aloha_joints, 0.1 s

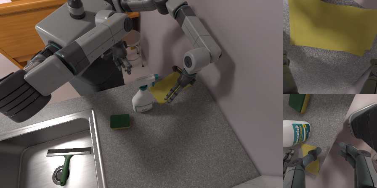R joints 144 35 -99 124 -69 89 105, 380 -74 1041, 24 -9 -97, -91 33 -26, 43, tips 0 -30 146, 12 29 147, -12 29 147. L joints 124 7 -117 55 -59 83 110, 671 -1 955, -1 -1 -100, 35 93 -1, 126, tips 0 102 126, 12 -102 129, -12 -102 129. Torso joints 162. Camera 664 -423 1602, -23 41 -88, 88 47 -1
[2.167, 0.131, -2.038, 0.967, -1.034, 1.451, 1.927, 1.00, 0.000, 0.102, 0.126, 0.012, -0.102, 0.129, -0.012, -0.102, 0.129, 2.514, 0.606, -1.731, 2.157, -1.209, 1.545, 1.832, 0.34, 0.000, -0.030, 0.146, 0.012, 0.029, 0.147, -0.012, 0.029, 0.147, 0.162]

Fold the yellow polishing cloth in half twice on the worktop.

[2.152, 0.140, -2.029, 1.012, -1.047, 1.421, 1.883, 1.00, 0.000, 0.101, 0.126, 0.012, -0.102, 0.129, -0.012, -0.102, 0.129, 2.514, 0.605, -1.732, 2.156, -1.210, 1.545, 1.832, 0.34, 0.000, -0.031, 0.146, 0.012, 0.030, 0.147, -0.012, 0.030, 0.147, 0.162]
